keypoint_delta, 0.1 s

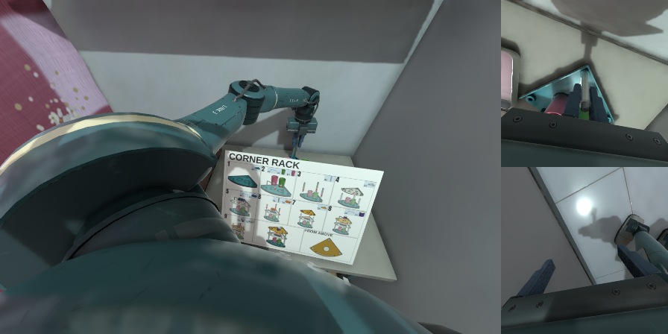R 236 939 -374, 3 100 -1, -94 3 34, 110. L 204 467 594, 0 100 0, 100 0 -4, 15. Base. Head 52 46. Camera 1382, 0 72 70, 100 0 0

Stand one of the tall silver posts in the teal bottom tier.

R500500500 L500501500517500499483500501
